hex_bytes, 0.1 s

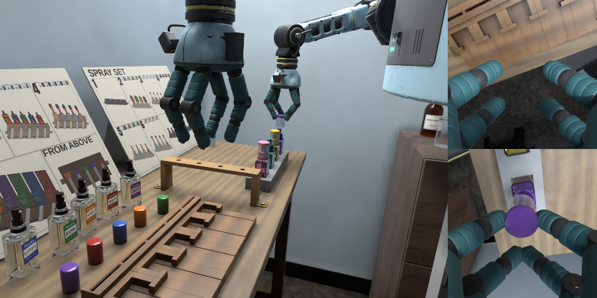R 181 158 974, 0 100 0, -89 0 46, 21, tips 18 -19 130, 19 18 130, -19 5 131, -19 -5 131. L -18 95 423, 0 100 0, 67 0 74, 32, tips 19 24 131, 19 -24 131, -19 -24 131, -19 24 131. Base. Camera 301, 1 27 96, 100 -4 0

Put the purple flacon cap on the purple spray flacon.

7EC81480D800800800F29800800800800800800800800800800800800800800800800800800B65800800800800800800800800800800800800800800800
